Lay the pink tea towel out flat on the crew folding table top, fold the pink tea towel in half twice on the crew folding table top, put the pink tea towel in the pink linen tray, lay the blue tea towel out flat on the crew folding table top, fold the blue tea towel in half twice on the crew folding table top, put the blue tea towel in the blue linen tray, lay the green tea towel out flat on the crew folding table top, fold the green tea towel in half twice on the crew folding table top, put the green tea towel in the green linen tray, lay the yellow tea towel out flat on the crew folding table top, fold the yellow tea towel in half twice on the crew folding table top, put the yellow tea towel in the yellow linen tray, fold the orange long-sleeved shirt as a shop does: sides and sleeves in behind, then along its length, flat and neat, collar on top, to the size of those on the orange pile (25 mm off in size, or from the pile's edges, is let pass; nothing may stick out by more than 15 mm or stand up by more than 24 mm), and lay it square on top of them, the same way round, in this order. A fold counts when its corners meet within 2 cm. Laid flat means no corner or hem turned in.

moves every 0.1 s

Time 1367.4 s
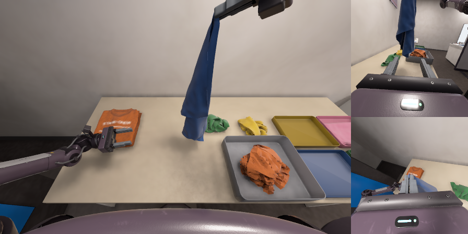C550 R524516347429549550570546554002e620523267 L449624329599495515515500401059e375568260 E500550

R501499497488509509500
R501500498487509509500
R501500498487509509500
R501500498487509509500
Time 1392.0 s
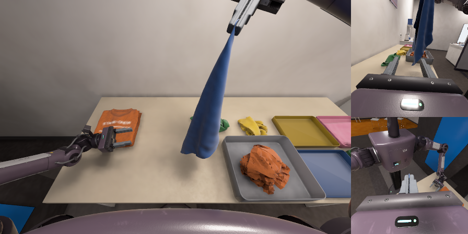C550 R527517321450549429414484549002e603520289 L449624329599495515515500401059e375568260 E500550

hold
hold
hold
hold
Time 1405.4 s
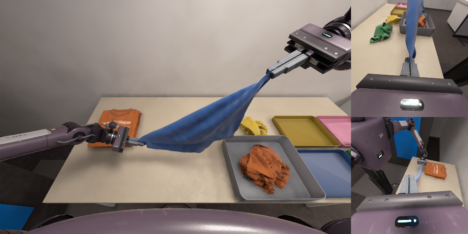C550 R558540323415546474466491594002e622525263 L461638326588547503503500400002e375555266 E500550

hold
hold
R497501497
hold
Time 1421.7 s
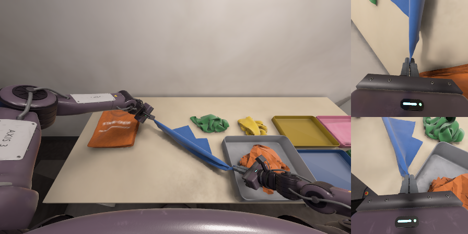C550 R573659303460576551578500562002e631544236 L459660383522589539443544431002e411554305 E500550

R486519480496502497500 L487521481497499502500
R485517481496502497500 L487520481496499502500
R486517481496502497500 L487518482495499502500
R488517482496503497500 L487519482494499502500
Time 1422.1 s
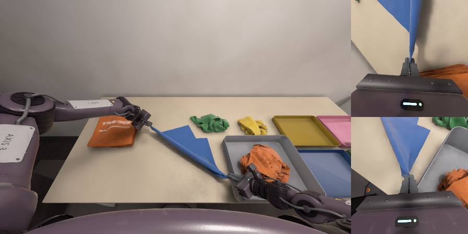C550 R567666295465581547580500560002e632550238 L454667376519592533442538428002e408558303 E500550

R489517483496503497500 L487518483494499502500
R488517483496503497500 L487516483494499503500
R488516483496503497500 L487516482494499503500
R488515483496503497500 L488517482494499502500
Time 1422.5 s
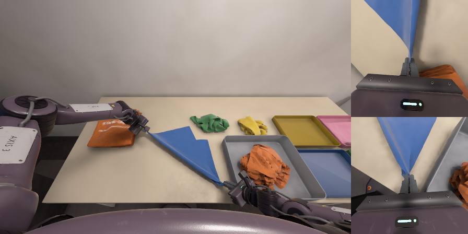C550 R562673288470585544583500556002e631557239 L449675368515596525442529424002e408560302 E500550

R488515483496503497500 L487517483494499502500
R488515484496503497500 L487515484494499502500e499509497
R489513485496503498500 L489514485494499502500e499509497
R491511486497503498500 L491512487495499502500
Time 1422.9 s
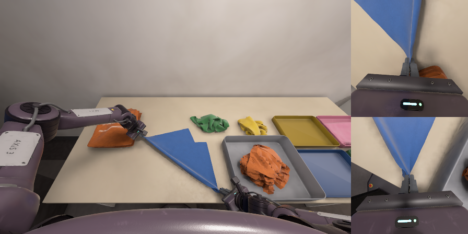C550 R558679282475588540585500552002e630565241 L444681362512598517443520421002e407564301 E500550

R492509487497502498500 L493511489495500502500
R493507489497502498500 L493509489494500502500
R494507490498502499500 L493508490495500502500
R495506493499502499500 L495506492497500501500
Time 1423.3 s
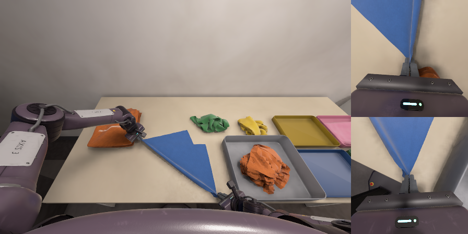C550 R555682278478590538587500550002e629570241 L441685358509599509442513419002e409566302 E500550

R496504495499501499500 L497504495498500501500
hold
R499502498 L500501499
hold
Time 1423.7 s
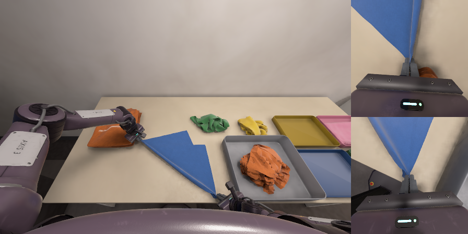C550 R554683277479591537587500550002e629571241 L441685357508599508442511419002e409566302 E500550

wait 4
L500500500
hold
hold
hold
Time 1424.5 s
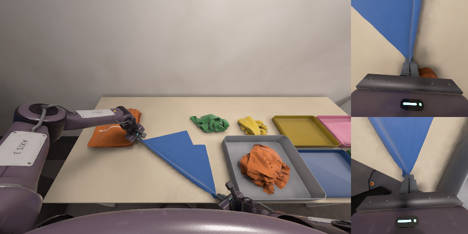C550 R554683277479591537587500550002e629571241 L441685357508599508442512419002e410566302 E500550

R502501499 L501501499
R503501498 L504501498
R505501497 L506502497
R506501497500500500514 L507502497500500500514
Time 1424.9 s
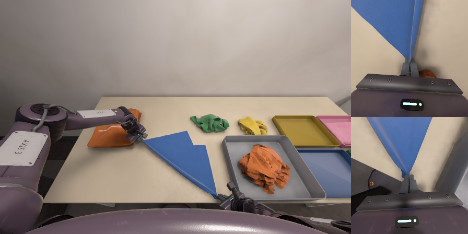C550 R556683277479591537587500550002e629570241 L443685357508599508442512419002e410567302 E500550

R506501497500500500513 L506502497
R505501497500500500522 L504501498500500500524
R504500495 L501500501
R503499494 L499498504
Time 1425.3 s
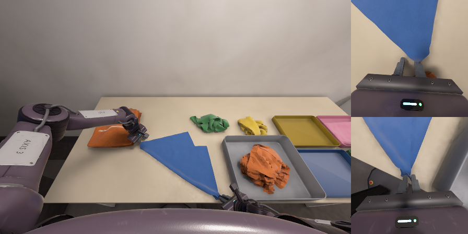C550 R558682275479591537587500550011e629568241 L445685357508599508442512419026e411567303 E500550

R503498492 L498497507
R503496492 L498495508
R501490495 L498490506
R498483498 L498484503
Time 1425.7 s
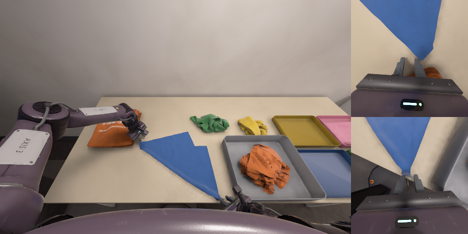C550 R559679273479591537587500550024e630565239 L444682360508599508442512419026e412566303 E500550

R496478500 L498480501
R494476501 L498478499
R494475501 L499477499
R495475502 L500478498
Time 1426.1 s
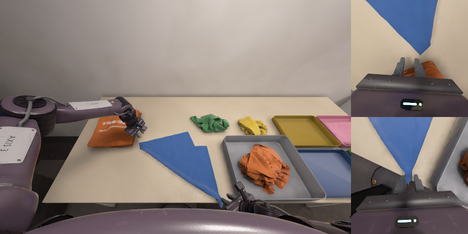C550 R557668274479591537587500550024e631557239 L444672360508599508442512419026e408560302 E500550

R496479502 L499481499e496485499
R497485502 L499486499e498487500
R498493500 L500493499
R499498499
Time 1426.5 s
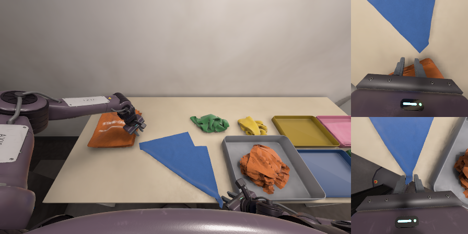C550 R556662275479591537587500550024e632552238 L444667360508599508442512419026e406556302 E500550

hold
hold
hold
hold
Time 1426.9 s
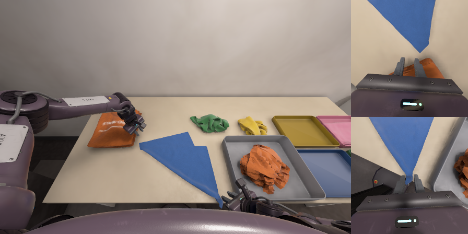C550 R556662275479591537587500550024e632552238 L444667360508599508442512419026e406556302 E500550

R500502498
hold
hold
hold
R497500501500502500500 L500500500
